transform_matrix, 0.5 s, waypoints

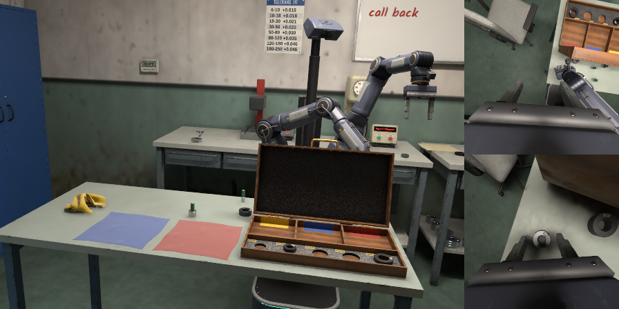R 441 282 29, 28 13 -95, 43 -90 0, 60. L 392 417 439, 26 2 -97, 8 -100 0, 75. Base. Camera 2014 -17 636, -95 -18 -24, -19 98 3
right matrix: 0.861 0.427 0.276 0.441 0.406 -0.904 0.134 0.282 0.307 -0.003 -0.952 0.029; gripper: 0.060
left matrix: 0.963 0.080 0.258 0.392 0.076 -0.997 0.024 0.417 0.259 -0.003 -0.966 0.439; gripper: 0.075
base: 0.000 0.000 0.000

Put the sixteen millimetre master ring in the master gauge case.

right matrix: 0.861 0.427 0.277 0.443 0.405 -0.904 0.135 0.283 0.308 -0.004 -0.951 0.023; gripper: 0.020
left matrix: 0.963 0.080 0.257 0.392 0.076 -0.997 0.024 0.417 0.259 -0.003 -0.966 0.439
